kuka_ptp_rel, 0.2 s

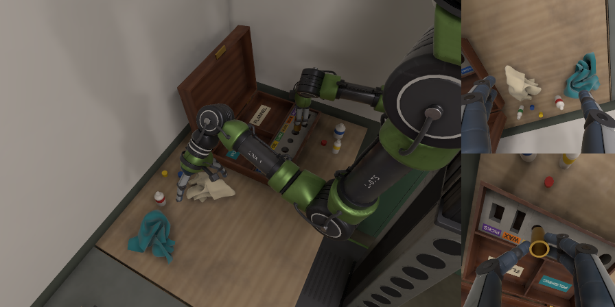R joints -9 -19 110 -38 -77 -107, 369 -244 114, -1 0 -100, -50 87 0, 19, tips 0 -19 145, 12 18 146, -12 18 146. L joints -11 2 104 -39 -94 -111, 497 212 199, 0 0 -100, 42 91 0, 126, tips 0 75 145, 12 -74 147, -12 -74 147. Torso joints 816. Base. Camera 156 592 983, 32 -52 -79, -87 -49 -3

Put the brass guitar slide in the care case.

R: PTP_REL {A1 0.21, A2 0.17, A3 -0.51, A4 -0.02, A5 0.40, A6 0.06}
R: GRIP(4.9)
